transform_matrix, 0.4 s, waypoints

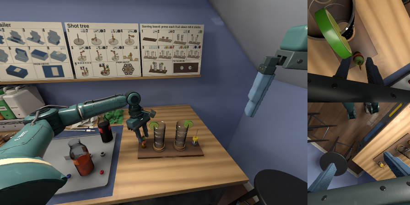R 337 -101 406, 0 0 -100, 0 100 0, 110. L 464 267 86, -6 -25 -97, -98 21 0, 34. Base. Head 26 29. Camera 111 40 510, 79 38 -48, 43 -90 0
right matrix: -1.000 0.001 0.000 0.337 0.001 1.000 0.002 -0.101 0.000 0.002 -1.000 0.406; gripper: 0.110
left matrix: -0.197 -0.979 -0.058 0.464 -0.945 0.206 -0.255 0.267 0.261 0.005 -0.965 0.086; gripper: 0.034
base: 0.000 0.000 0.000
head: 0.450 0.499

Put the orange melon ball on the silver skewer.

left matrix: -0.247 -0.967 -0.057 0.463 -0.936 0.253 -0.246 0.266 0.252 -0.007 -0.968 0.149
